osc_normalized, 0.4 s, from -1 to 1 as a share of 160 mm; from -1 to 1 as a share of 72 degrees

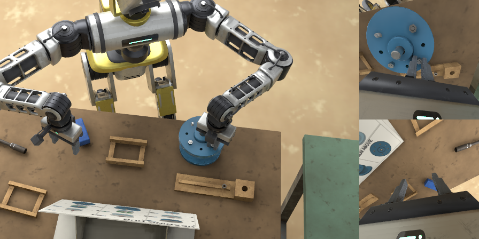R 362 -294 962, 0 0 -100, -72 -70 0, 65. L 437 154 893, 0 0 -100, 71 70 0, 12. Base. Camera 1249 -288 2466, -50 20 -84, 28 96 6

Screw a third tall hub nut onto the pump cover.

[0.000, 0.000, 0.000, 0.000, 0.000, 0.000, -0.18, 0.000, 0.000, 0.000, 0.000, 0.000, 0.003, 0.51, 0.000, 0.000, 0.000]
